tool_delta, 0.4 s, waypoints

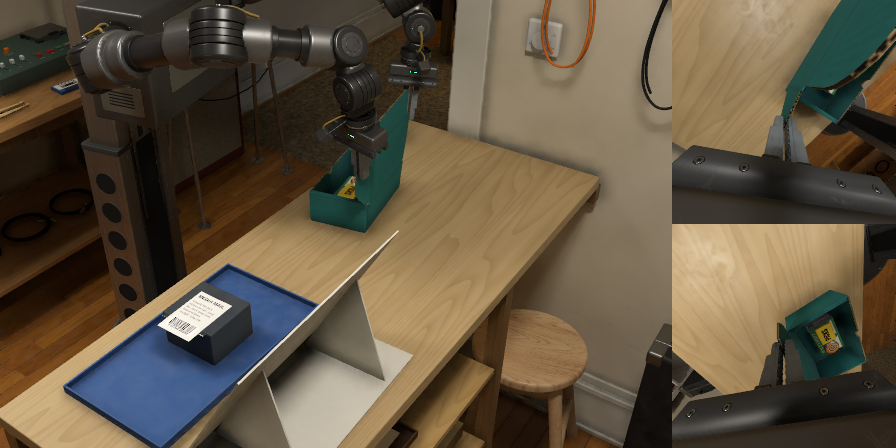R 42 849 1443, 4 99 16, -73 -8 68, 6. L 159 848 1706, -9 99 -14, -99 -7 9, 5. Base. Camera 1879, -1 56 83, 100 1 0

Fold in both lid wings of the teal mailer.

R499515501508498530503 L503514501507502469502 B500500500
